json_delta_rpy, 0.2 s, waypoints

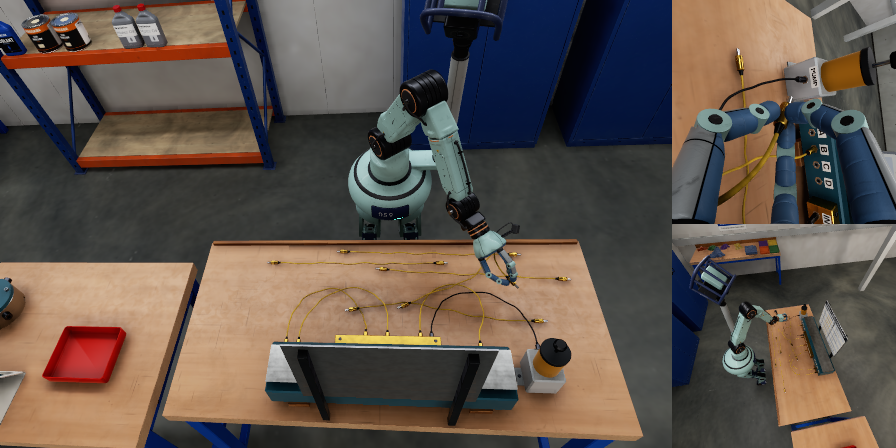R 489 338 147, 70 52 -50, 71 -55 43, 8, tips 0 -13 145, 9 4 144, -11 9 146. Base. Camera 1204 -18 1310, -62 -11 -78, -6 99 -10

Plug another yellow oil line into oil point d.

{"arm": {"position": {"x": 19.0, "y": -34.0, "z": -6.0}, "rotation": {"roll": 0.0, "pitch": 0.0, "yaw": -8.0}, "grip": 0.00, "thumb": {"thumb_x": 0.0, "thumb_y": 3.5, "thumb_z": -1.7}, "index": {"index_x": -3.9, "index_y": -2.0, "index_z": -2.3}, "middle": {"middle_x": 5.3, "middle_y": -3.2, "middle_z": -2.7}}}
